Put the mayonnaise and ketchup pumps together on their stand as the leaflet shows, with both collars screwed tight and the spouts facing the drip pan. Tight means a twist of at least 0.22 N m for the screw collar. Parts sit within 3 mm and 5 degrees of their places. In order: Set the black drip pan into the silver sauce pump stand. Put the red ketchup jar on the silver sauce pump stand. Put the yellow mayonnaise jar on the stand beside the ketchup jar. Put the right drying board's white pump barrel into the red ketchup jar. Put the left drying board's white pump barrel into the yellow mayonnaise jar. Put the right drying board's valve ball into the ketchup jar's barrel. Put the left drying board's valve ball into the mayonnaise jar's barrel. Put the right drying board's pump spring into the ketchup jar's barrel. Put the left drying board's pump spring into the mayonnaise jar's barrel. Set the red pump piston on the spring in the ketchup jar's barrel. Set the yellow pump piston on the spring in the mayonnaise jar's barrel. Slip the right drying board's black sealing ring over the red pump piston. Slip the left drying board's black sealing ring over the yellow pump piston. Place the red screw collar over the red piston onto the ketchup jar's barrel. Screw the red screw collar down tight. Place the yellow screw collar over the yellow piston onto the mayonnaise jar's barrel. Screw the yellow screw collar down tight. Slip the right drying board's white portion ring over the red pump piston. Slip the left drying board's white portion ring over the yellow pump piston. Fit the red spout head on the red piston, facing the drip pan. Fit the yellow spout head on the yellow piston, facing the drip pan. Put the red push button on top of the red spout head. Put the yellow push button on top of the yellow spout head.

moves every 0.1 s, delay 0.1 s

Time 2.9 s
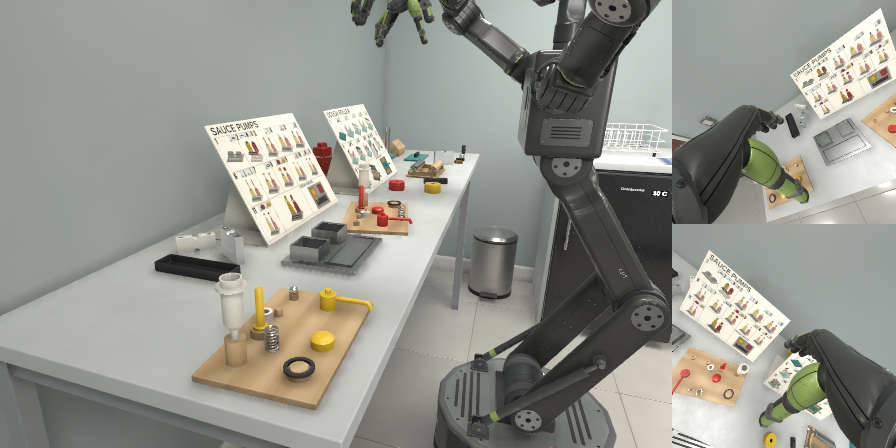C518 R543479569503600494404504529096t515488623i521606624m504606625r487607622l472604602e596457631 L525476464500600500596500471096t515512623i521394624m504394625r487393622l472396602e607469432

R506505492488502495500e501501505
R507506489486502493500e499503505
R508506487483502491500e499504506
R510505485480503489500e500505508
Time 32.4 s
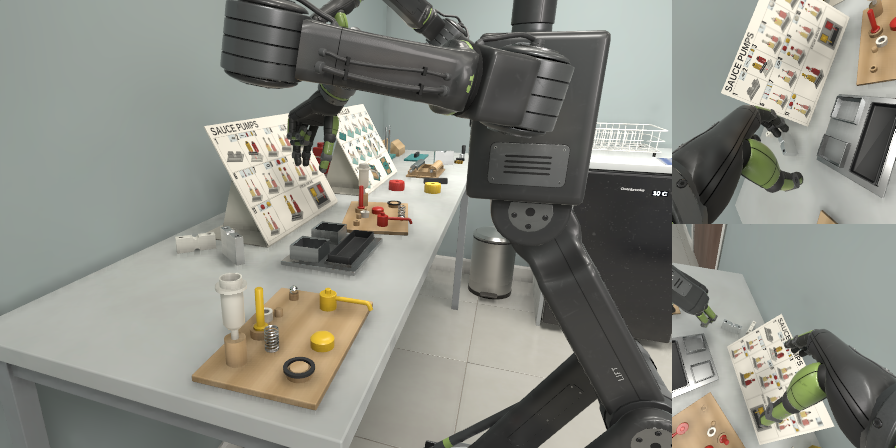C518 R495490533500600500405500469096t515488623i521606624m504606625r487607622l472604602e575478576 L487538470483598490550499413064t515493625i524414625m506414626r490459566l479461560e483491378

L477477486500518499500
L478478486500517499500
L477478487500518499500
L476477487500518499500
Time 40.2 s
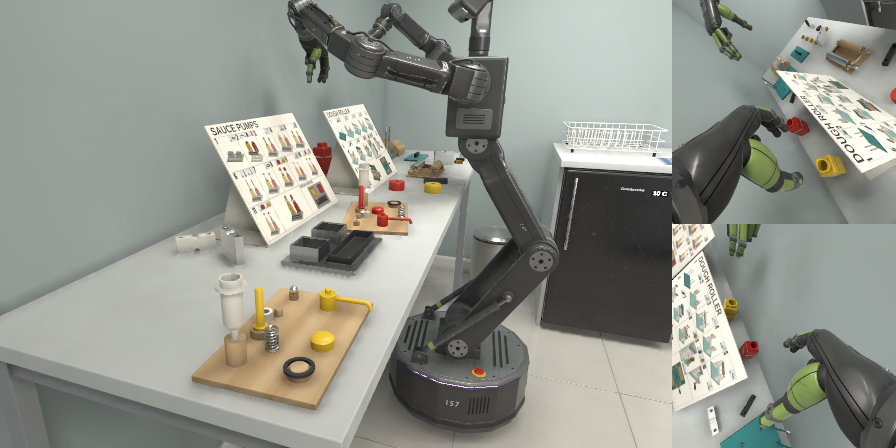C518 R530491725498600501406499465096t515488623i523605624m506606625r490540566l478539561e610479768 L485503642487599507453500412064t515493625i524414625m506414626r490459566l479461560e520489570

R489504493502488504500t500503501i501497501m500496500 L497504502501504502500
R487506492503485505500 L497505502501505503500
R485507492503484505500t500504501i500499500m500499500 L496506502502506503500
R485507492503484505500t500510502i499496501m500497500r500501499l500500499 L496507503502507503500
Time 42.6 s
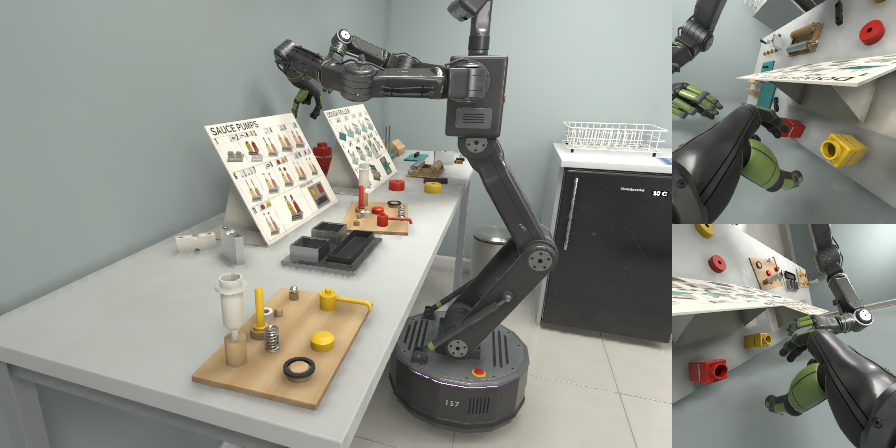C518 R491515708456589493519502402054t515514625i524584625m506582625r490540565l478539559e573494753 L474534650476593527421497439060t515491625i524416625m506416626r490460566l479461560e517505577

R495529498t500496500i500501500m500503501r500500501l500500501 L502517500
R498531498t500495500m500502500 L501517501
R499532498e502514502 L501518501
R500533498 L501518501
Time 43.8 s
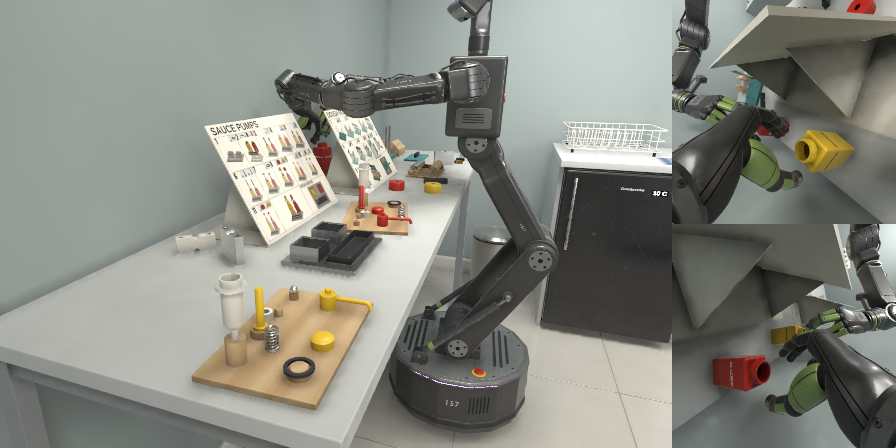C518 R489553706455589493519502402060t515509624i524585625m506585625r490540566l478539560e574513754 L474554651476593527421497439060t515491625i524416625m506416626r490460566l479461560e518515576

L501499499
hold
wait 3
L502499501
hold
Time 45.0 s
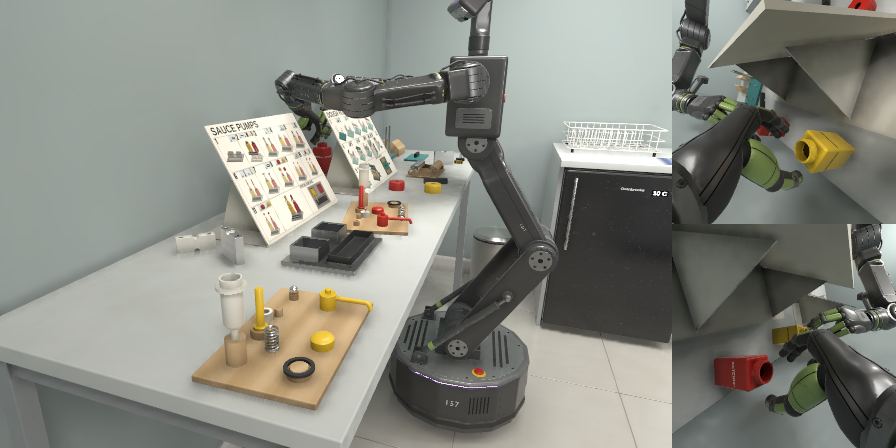C518 R488554706455589493519502402060t515509624i524585625m506585625r490540566l478539560e574513754 L474554652475593527421497439060t515491625i524416625m506416626r490460566l479461560e518515576

R501510498 L501510500
R501510498 L501512499
R501511497 L501512499
R500511497 L502511499
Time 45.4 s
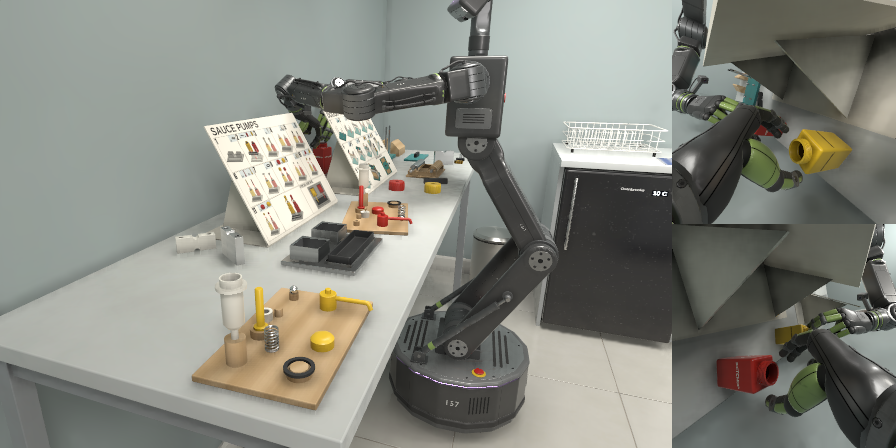C518 R488558705455589493519502402060t515509624i524585625m506585625r490540566l478539560e573516753 L474559652476593527421497439060t515491625i524416625m506416626r490460566l479461560e518518576

R500510498e497502497 L502510499
R501508499 L501508499
R501504499 L501504500
hold
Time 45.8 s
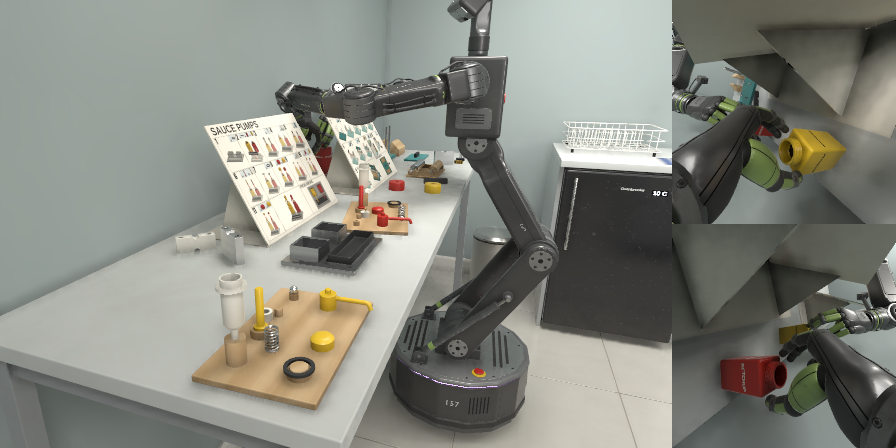C518 R488563705455589493519502402060t515509624i524585625m506585625r490540566l478539560e573517753 L474563651476593527421497439060t515491625i524416625m506416626r490460566l479461560e518520576

hold
hold
Rt500504500i500499500m500498500 L501498500t500497500i500502500m500502500
Rt501512500i500495500m500495500r500500498l501500498 L501497499t501489499i500506500m500506499r500500497l500500498
Rt501521498i499490500m500491499r500500497l501500497 Lt500496500i500505500m500505500r500500499l499500500
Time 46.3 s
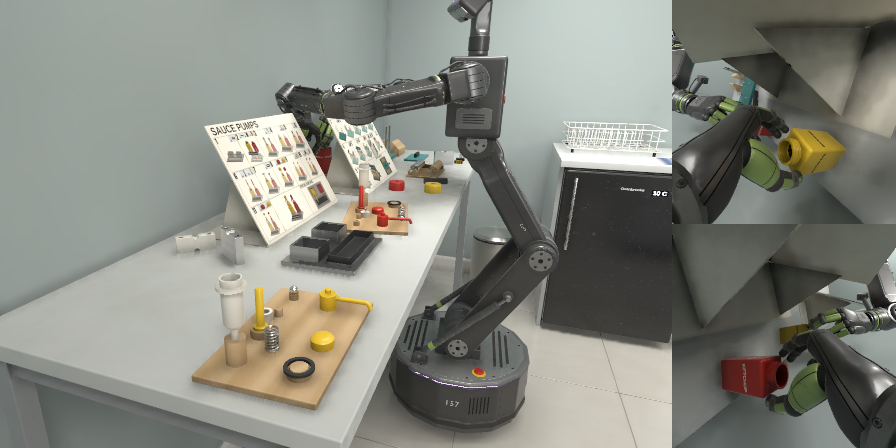C518 R488563704455589493519502402055t515513624i524584625m506583625r490540566l478539559e573517753 L474563652476593527421497439055t515487625i524418625m506418625r490460566l479461559e518520576

Rt502529494i499484498m500486497r500500497 Lt500496500i500505500m500505500r500500501
Rt502525494i499484498m500486497r500500497l501500497 L501499500t500497500i500505500m500505500r500500501l500500501
Rt501519495i499484498m500489498r500500497 Li500505500m500505500r500500501
Rl500500498 Lt500496500i499500500m500505500
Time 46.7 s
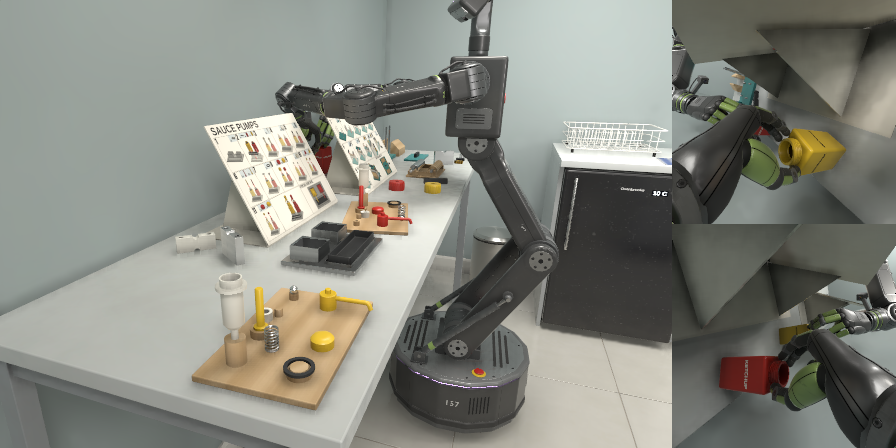C518 R488563704455589492519501402035t516526623i523579625m506574624r490540562l479539556e573517753 L474563652476593527421497439044t515483624i524423625m506424625r490460566l478461560e518520576

Rt501520494i499484497m500490498r500500497l500500498 Lt500496500i500499500m500505500
R501501500t501522493m500490497l500500498 Lm500505500
Rt502523493i499484497m500489497r500501497l500501498 Lt500496500m500505500
Li500502500m500502500
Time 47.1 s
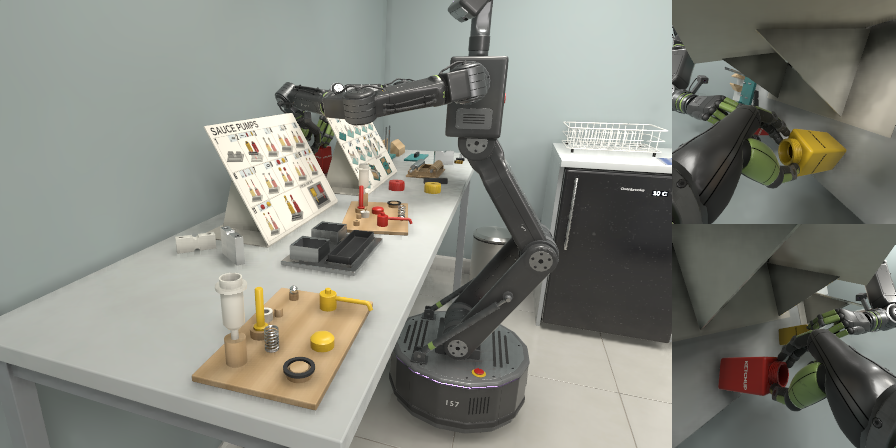C518 R488562704455589492519501402034t516525624i523577625m506573624r490540559l479539554e573517753 L474563651476593527421497439039t515480624i524423625m506429625r490460566l479461560e518520576

Rt502524492l500501498 Lt501485497i499508499m500506498r500500498l500500498
Rr500501499 Lt502475493i499513498m500511496r500500497
Lt502472491i499515497m499513495l501500497
Rt501518495i499488498m500492498l500501499 Lt501479494i499511498m499509496
Rt500506499i500496500m500497500l500500501 Lt500494499i500504499m500503499r500500501l500500501
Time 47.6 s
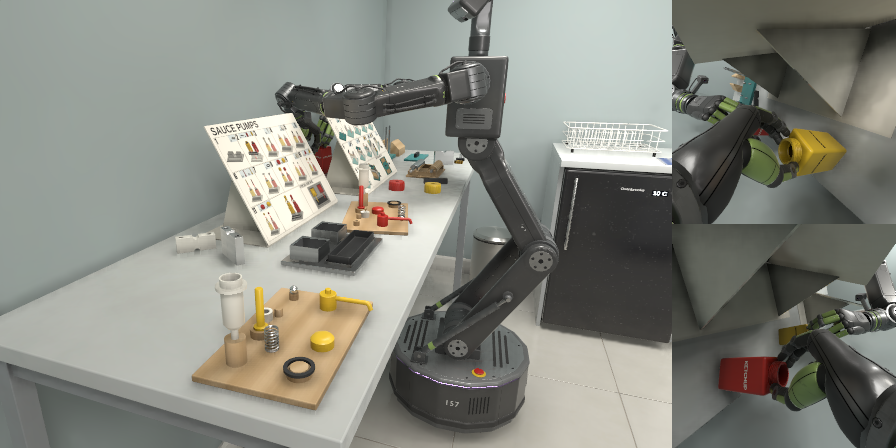C518 R488562704455589492519501402034t516526624i524577625m506573625r490541557l478541551e573517753 L474563652476593527421497439036t515477624i524423625m506430625r490460563l479461557e518520576

Rt500499500i500501500m500501500r500499500l500500501 Lt500503500i500499500m501499500r500500502
Rt500497500i500504500m500503500 Lt500505500i500497500m501497500
Rt500495500i500506500m500505500 Lt500506500i500494500m500495500
Rt500485500i500512500m500512500r500500503l500500502 Lt500513500i500487500m500485500l500500501
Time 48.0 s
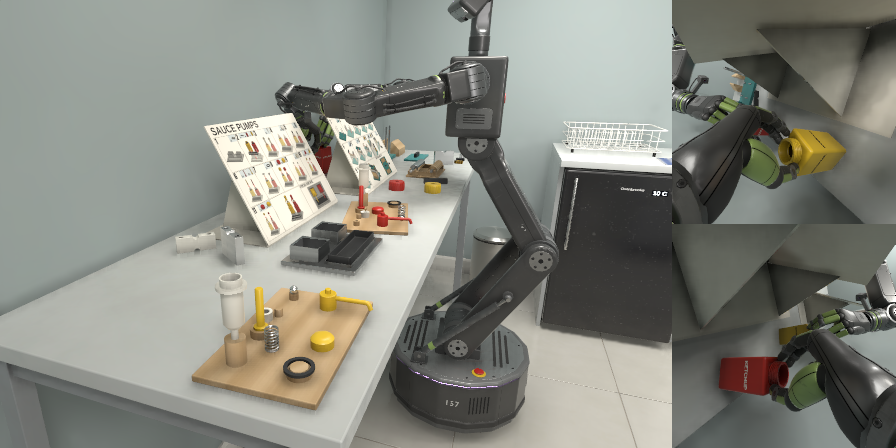C518 R488563704455589492519501402039t516523624i524579625m506575625r491541557l478541552e573517753 L474563652476593527421497439041t515481624i523421625m507428625r490460565l479461558e518520576

Rt500484500i500512500m500509500r500500504 Lt500510500i500490500m500488500r500500501
Rt500490500m500505500r499501505l501498505 Lt500506500i500498500m500492500
Ri500498500r500500505 Li500504500
Ri500494500r500500504l501499504
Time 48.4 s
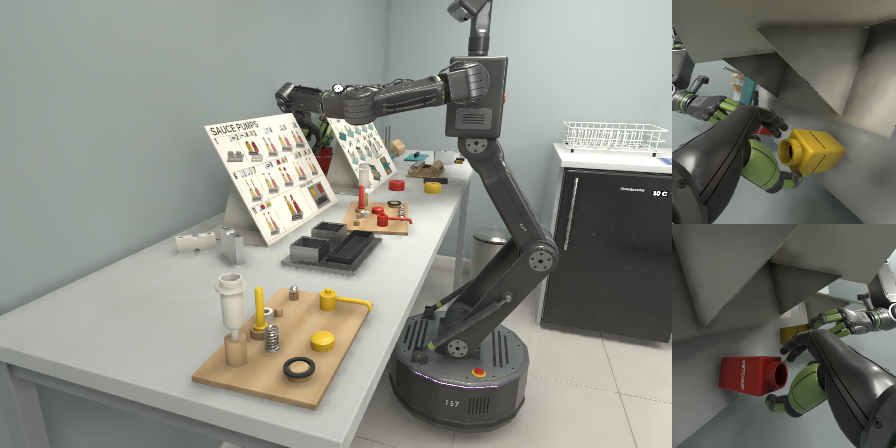C518 R488563704455589493519502402064t515509624i524591625m506585625r490541562l479540556e573517753 L474563652476593527421497439062t515491624i523412625m507415625r490460566l478461559e518520576

Rr500499503
R501498500500501499500l500500502 L501498500500499499500
R501497500500503497500 L501497500499498499500
R501497499500504495500r500500501 L501497500498498498500
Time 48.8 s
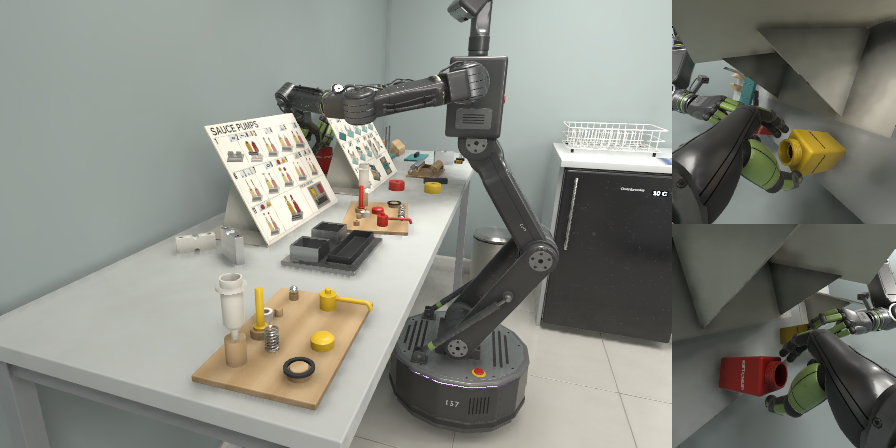C518 R488563704456590493518501402061t515509624i524585625m506584625r490540565l479539559e573516753 L474563652476594526421497438060t515491624i523415625m507415625r490460566l478461559e518520576

R500498498500505494500 L501499500497497497500
R500499498500506493500 L501499500497496496500
R500499499500507493500 L500499500497496496500
R500499499501507493500 L500499501497496496500
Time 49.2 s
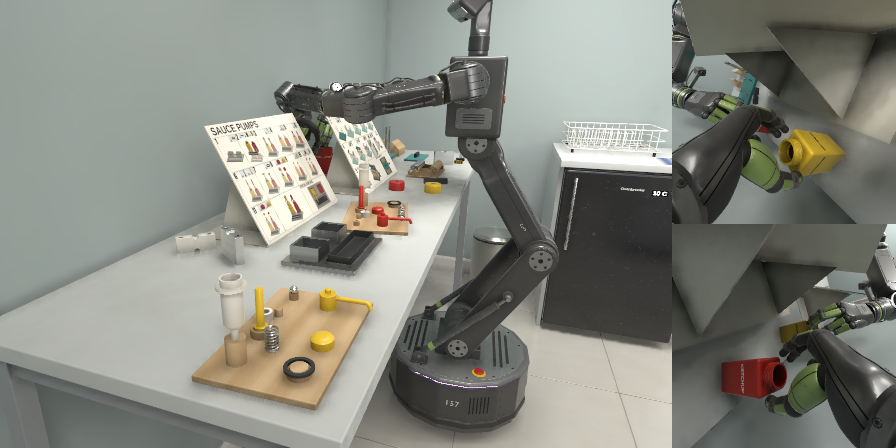C518 R488563704465593496510500401061t515509624i524585625m506584625r490540566l479539560e571515751 L474563651479596521424498435060t515491624i523415625m507415625r490460566l478461559e518519579

R500499499501506493500 L501500501497495496500
R500498499500506493500 L501500500497495496500
R500498500500506493500 L501499499497496496500
R501498499500505495500 L501499500498498497500
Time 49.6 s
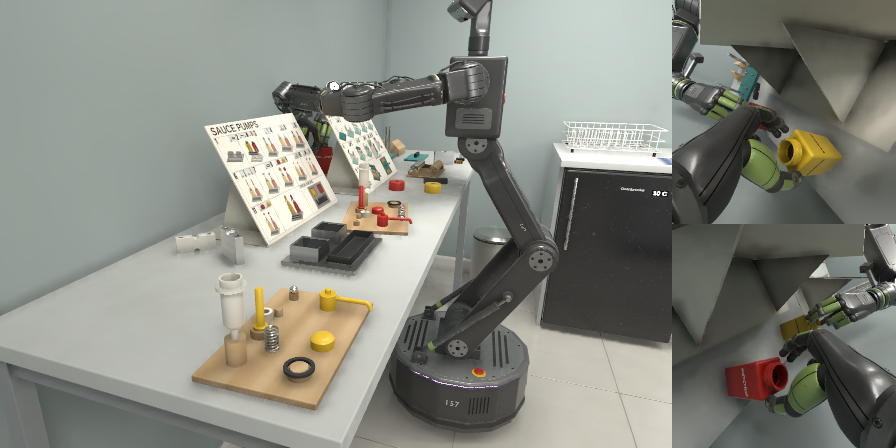C518 R488563704475597500501500400061t515509624i524585625m506584625r490540566l479539560e568514748 L474563652484598516429500430060t515491624i523415625m507415625r490460566l478461559e517518581

R501499499500503497500 L501499500499499498500
R501499499500502498500 L502499500499499499500
L502498500
hold
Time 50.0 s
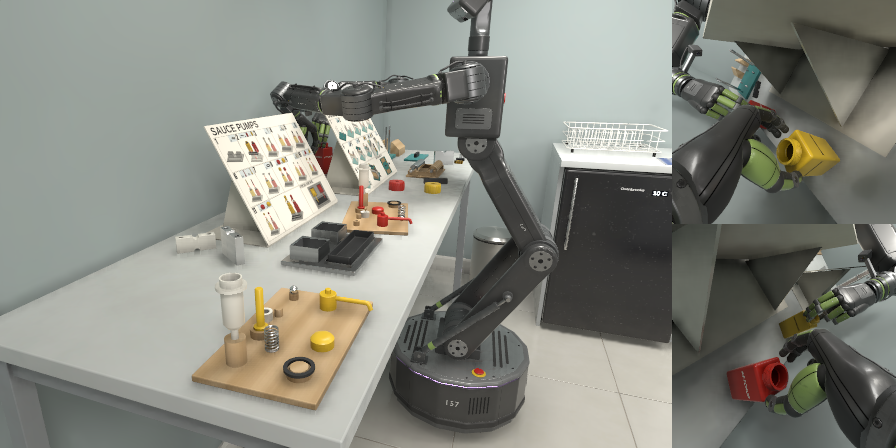C518 R488563704479598501496500400061t515509624i524585625m506584625r490540566l479539560e567513747 L474563652487598513430500428060t515491624i523415625m507415625r490460566l478461559e517518582

hold
R503499502 L501498499
R504498503t500502500 L500497499t500498500
R504498504t500507500i500498500m500497500r500500499l500500499 Lt500494500i500503500m500503500r500500499
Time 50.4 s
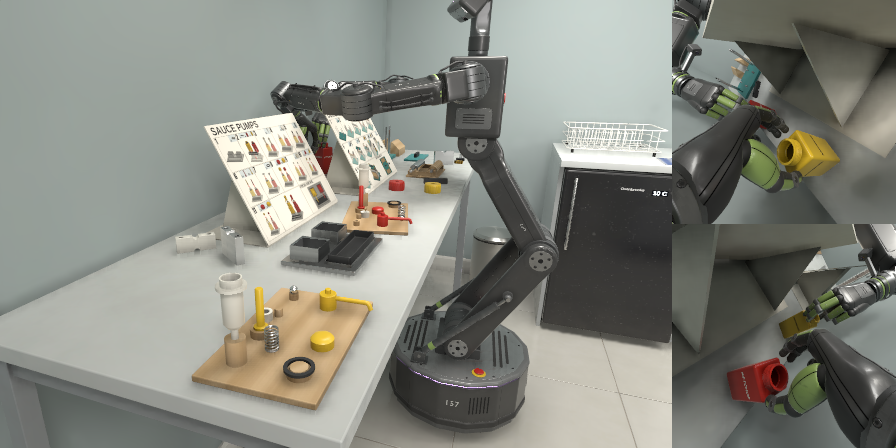C518 R488563704479598501496500400061t515509624i524585625m506584625r490540566l479539560e568513748 L473563651487598513430500428060t515491624i523415625m507415625r490460566l478461559e517518582

R504498503t500501500i501500500m501500500r500501500l501500500 L501497500t500499500i501500500m500501500r500499500
Rt500507500i500497500m500497500r500500499l500500499 Li500501500m500502500r500500501
Rt499498500i500499500m501500500r500500501l500500501 Lr500500501
Rt499501500i500496500m500497500 Lt500500501
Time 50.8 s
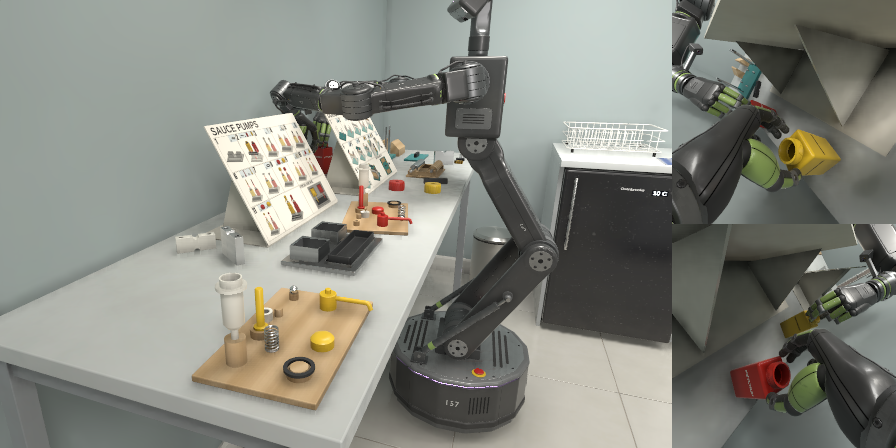C518 R489562705479598501496500400054t516514624i524583625m506582625r490540566l479539559e569513749 L473562652487598513430500428057t515489624i524416625m507417625r490460566l478461559e517517583

Rt500504500r499500500l500501500 Lt501492500i500503500m500503500r500500499
Rt500500501i500500499m499500500r499500500l501500500 Lt500497500
Ri500499500m500499500r500500499l501500500 Lt501490499i500505500m500505499l501500499
Rt500504500i500495500m500495500l500499500 Lt500497500i500504500m500505500l501500500
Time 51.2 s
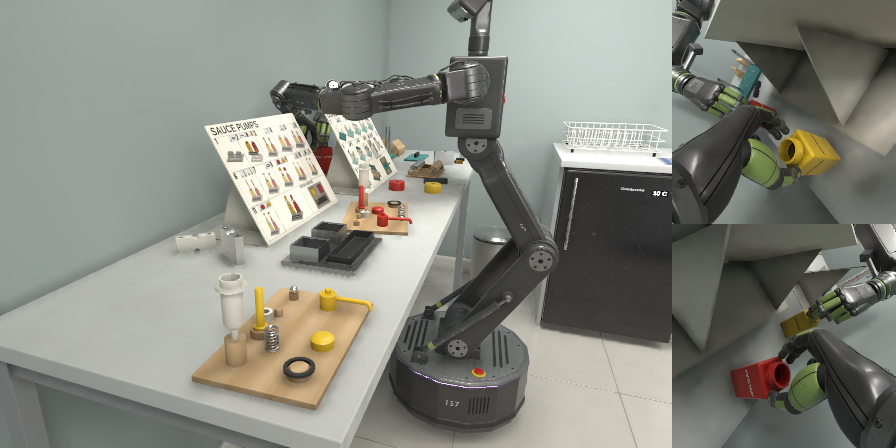C518 R489563705479598501496500400052t515514625i524581625m506581625r490540566l479539560e569513749 L473562652487598513430500428049t515484624i524420625m506420625r490460566l479461559e517518583

Rt500505499m500495500r501500500 Lt500496500i500505500m500505500
Ri500495500m500495500 Lt499497500i500505500m500504500r500500501l500500501
Rt500504500i500495500m500495500 Li500505500m500505500
Ri500495500m500495500 Lt500497500i500505500m500505500
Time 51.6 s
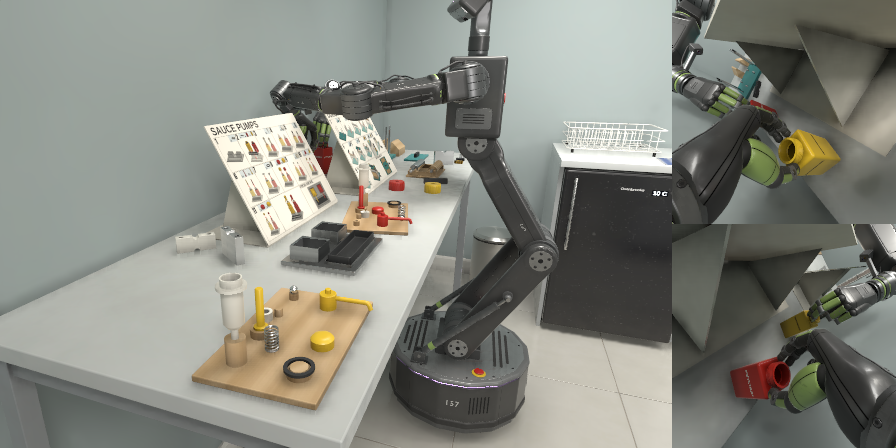C518 R489563705479598501496500400040t515519624i524575625m506575625r491540566l479539559e569513749 L473562652487598513430500428038t515479624i524426625m506426625r490460566l479461560e517518583

Rt500503500i500495500m500495500 Lt500497500i500505500m500504500
Rt500504500i500495500m500495500 Lt500501500i500501500m499500500
Ri499498499m500498499 Lt501490498i499505499m500504499r500500498l500500499
Rt501516497i499494499m500494498r499500498l500501498 Lt502479495i499509498m500509497r500500497l500500497
Rt502526493i498489497m500490496r500500497l501500497 Lt503471491i499514496m500513495l501500497
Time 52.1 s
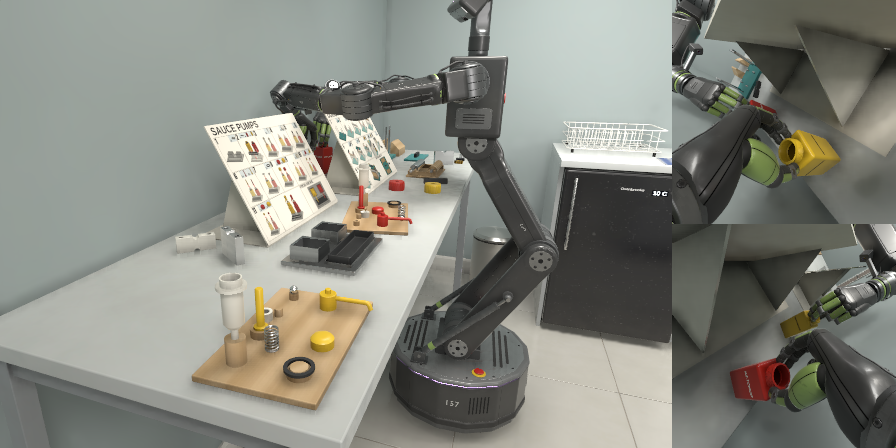C518 R489562705479598501496500400035t515521625i524571625m506571625r491540566l479539559e569513749 L473562651487598513430500428034t515478624i523428626m506429625r490460566l479461559e517518583

Rt502528491i499487497m499487496l501501497 L502498500t502473492r500500497
Rt502528491i498485496m499485495r500500497l501501497 Lt502473491i498515496m499514495r500500497l501499497
Ri498484496r500500497
Rl500500498 Lr500500497
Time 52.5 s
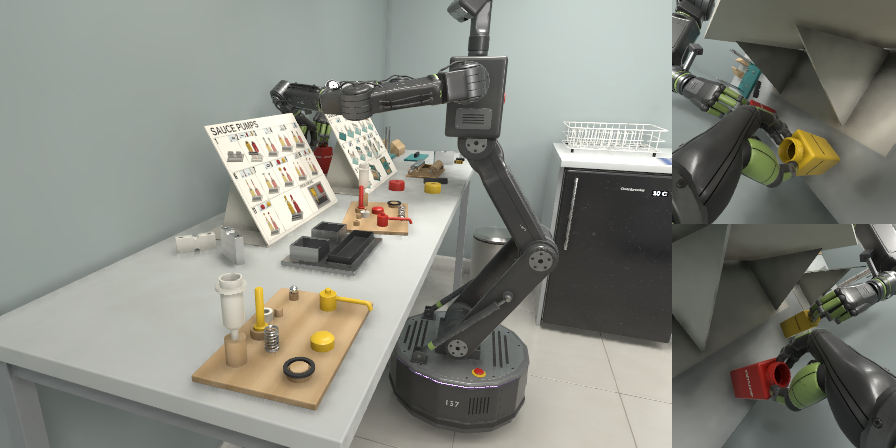C518 R489563705479598501496500400032t515524624i524571625m506571625r490540563l479540556e569513749 L473562652487598513430500428032t515476624i524429625m506430625r490460562l479461556e517518583

Rr500500497l500500498 Lm500513496r500500497l500500498
R501498500 L501498499
R501496500i498485496r500501497l500501498 L501496499r500499497l500500498
R501493499 L501494499e500494501
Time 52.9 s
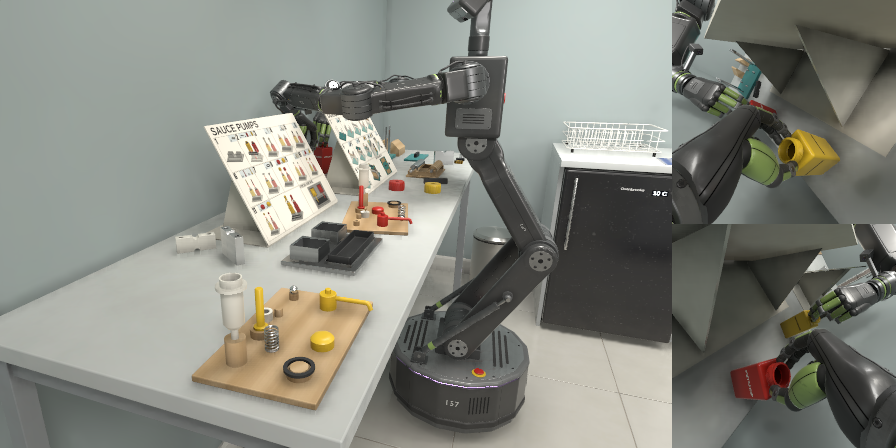C518 R489562705479598501496500400032t515523624i524570625m505570625r490540559l479540553e569513749 L473562651487598513430500428032t515476624i523429625m506430625r490460559l479460553e517517583

R502492499 L502493499
R502492499r499501498l500501499 L502493499r499499499l500499499
R502492500 L502492500
R502493500 L501492500
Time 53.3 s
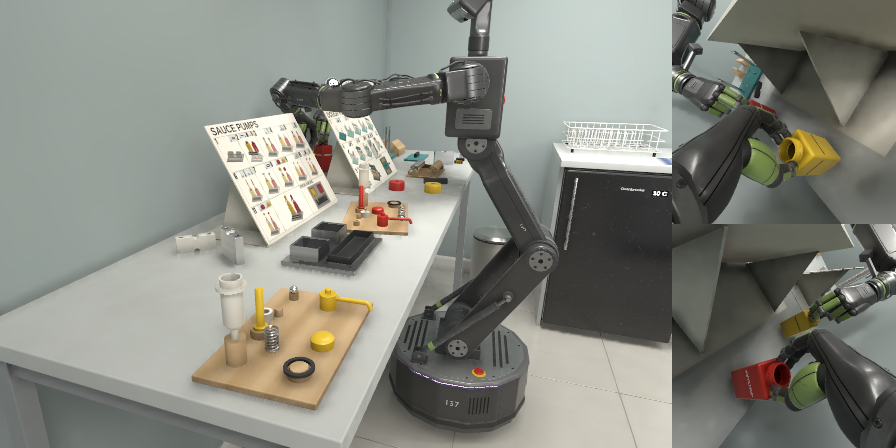C518 R489560705479598501496500400032t515523624i524570625m505570625r490541557l479541552e569512749 L473560651487598513430500428032t515476624i524429625m506430625r490459557l479460552e517516582

R501495500 Lr500499499l500499499
Rr500502499l500500499
hold
hold
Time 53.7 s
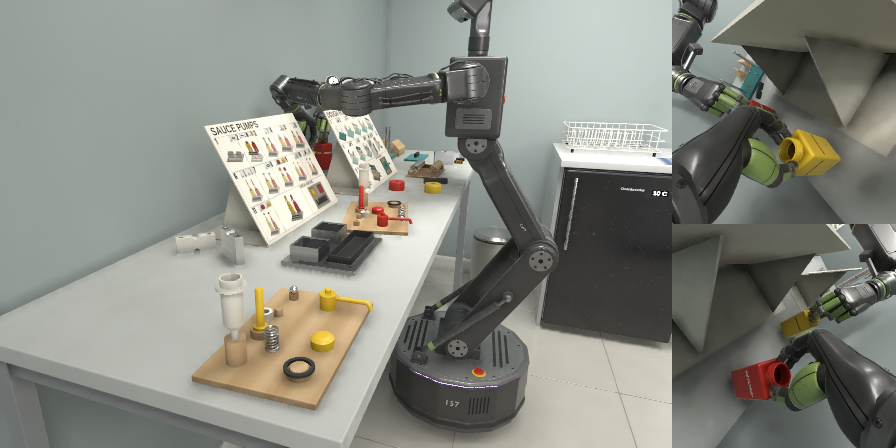C518 R489559705479598501496500400032t515523624i524570625m505570625r490543556l478542551e569512749 L473559651487598513430500428032t515476624i524429625m506430625r490458556l478458551e516515582

R502493499 L502492500
R502485499e497491498 L502485500
R502475500e498486499 L502477500
R502469500e497485498 L501471500
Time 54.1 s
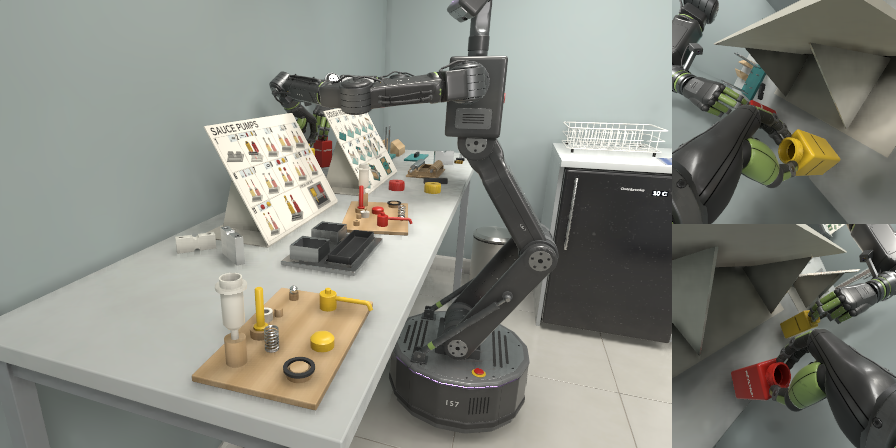C518 R489553705479598501496500400032t515523624i524570625m505570625r490543556l478542551e569508749 L473553652487598514430500428032t515476624i524429625m506430625r490458556l478458551e516512582

R502466499e498485497 L501468500
R502463499 L501466501
R502465499 L502468500
R502467499 L502469500
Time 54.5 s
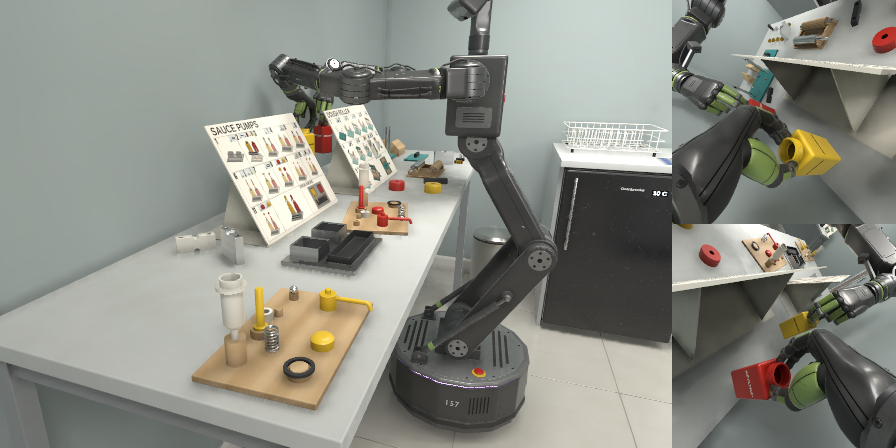C518 R489539705479598501496500400032t515523624i524570625m505570625r490543556l478542551e568501749 L473540652487598513430500428032t515476624i524429625m506430625r490458556l478458551e516506584

R503465499 L503467499
R506466500 L504468498
R507465501500504500500e503482499 L504468497500499500500
R508465501500509500500e507480503 L505468496500498500500e501483502
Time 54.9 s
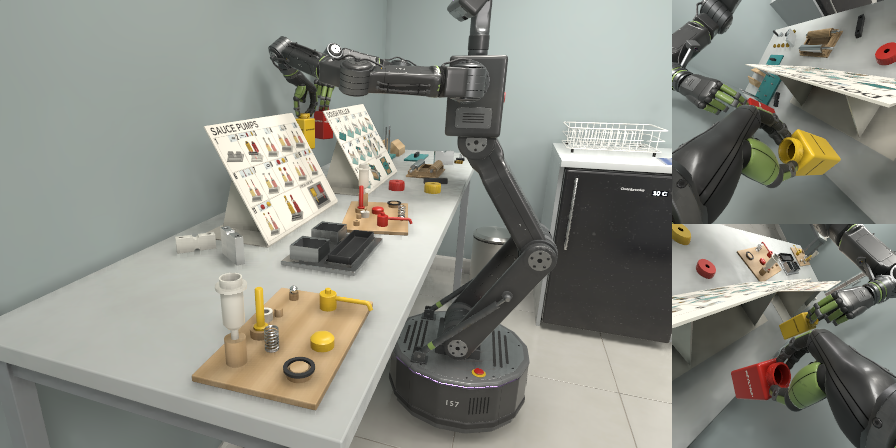C518 R490525705479598501494500400032t515523624i524570625m505570625r490543556l478542551e569494748 L473527651487598514431501428032t515476624i524429625m506430625r490458556l478458551e516499585

R510466501500511500500e508482504 L507469495500496500500
R510465501500511500500e509483504 L507469494500495501500
R511467501500511500500e509484503 L508471493500495500500
R511466501500511500500e509482503 L508468494500496500500
